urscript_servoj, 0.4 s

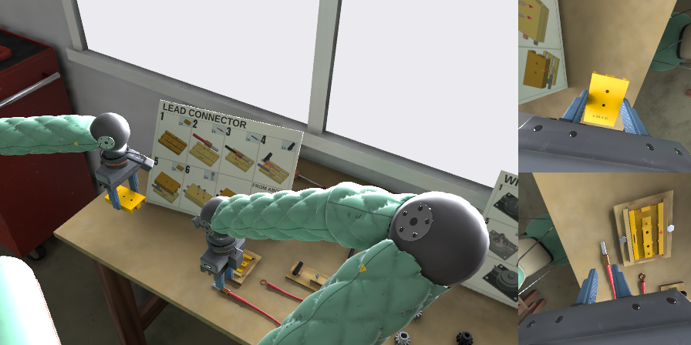R joints -20 142 29 140 124 -55 171, 487 -208 923, 0 0 -100, 94 -33 0, 26. L joints 112 41 -92 118 -70 93 -32, 630 93 993, 0 0 -100, -95 32 0, 55. Torso joints 457. Base. Camera -182 -423 1858, 74 15 -65, 21 -98 1
servoj([-0.3526, 2.4766, 0.5092, 2.4376, 2.1679, -0.9563, 2.9874]) # right
rq_move(196) # right
servoj([1.9506, 0.7176, -1.6085, 2.0519, -1.2292, 1.6215, -0.5634]) # left
rq_move(126) # left
set_torso([0.457])
set_base([0.000, 0.000, 0.0000])

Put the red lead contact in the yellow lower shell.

servoj([-0.3946, 2.5249, 0.4671, 2.4485, 2.1105, -0.8676, 3.0254]) # right
rq_move(149) # left
set_base([0.000, 0.000, -0.0001])
